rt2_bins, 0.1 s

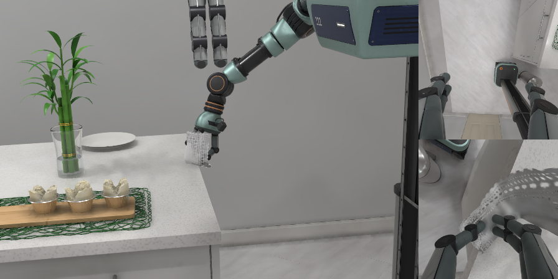R 339 -573 919, 33 16 -93, 84 41 37, 11, tips 0 -14 144, 12 14 144, -12 14 144. L 409 363 1343, 0 0 -100, 0 -100 0, 126, tips 0 75 145, 12 -74 147, -12 -74 147. Camera 485 1097 1415, -10 -96 -25, -99 12 -4

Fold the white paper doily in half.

0 130 129 130 124 136 128 219 128 128 128 128 128 128 128 128 128 128 128 128 128 128 128 0 128 128 128 128 128 128 128 128 128
